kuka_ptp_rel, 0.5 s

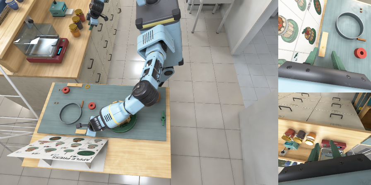R joints 132 23 -113 110 77 -75 73, 510 -99 242, 53 -12 -84, -19 95 -26, 34. L joints -20 105 -3 78 137 -27 141, 465 654 88, 56 -6 -83, -10 -99 0, 46. Torso joints 491. Base. Camera 103 893 1051, 4 -45 -89, -100 0 -4

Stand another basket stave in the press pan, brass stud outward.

R: PTP_REL {A1 -0.02, A2 -0.03, A3 0.00, A4 -0.06, A5 0.01, A6 0.01, A7 -0.03}
L: PTP_REL {A1 -6.78, A2 0.02, A3 5.54, A4 -2.18, A5 1.74, A6 0.31, A7 -1.30}
